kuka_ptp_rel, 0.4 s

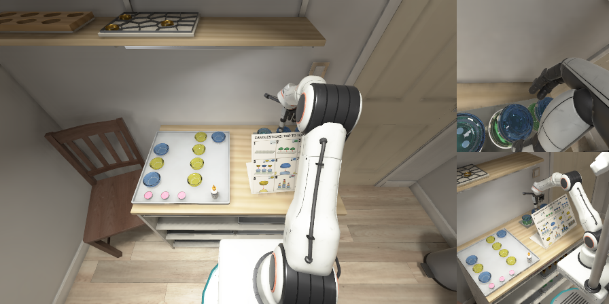R joints 9 41 84 -50 33 55, 791 -171 137, 1 -1 -100, 76 -65 1, 97, tips 21 7 176, 33 126 178, 9 125 178, -14 57 94, -30 55 85. Torso joints 586. Base. Head 0 50. Camera 19 156 828, 64 0 -77, 0 -100 0

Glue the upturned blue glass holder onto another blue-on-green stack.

PTP_REL {A1 0.00, A2 -0.30, A3 -0.03, A4 0.32, A5 0.29, A6 -0.52}
GRIP(96.9)
